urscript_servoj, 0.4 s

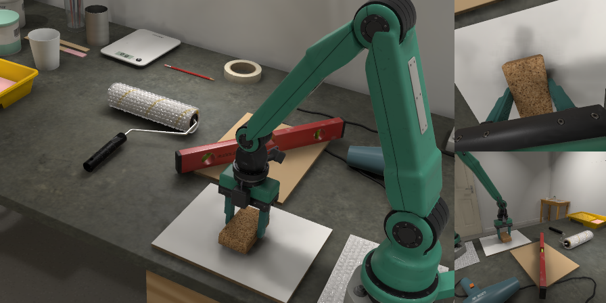R joints -39 16 133 31 85, 248 204 41, 0 0 -100, -72 -70 0, 61. Camera -661 573 891, 78 -27 -57, -29 -95 5
servoj([-0.6892, 0.2824, 2.3242, 0.5332, 1.4904])
rq_move(114)

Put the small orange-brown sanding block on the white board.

servoj([-0.6896, 0.3093, 2.3269, 0.5037, 1.4908])
rq_move(137)
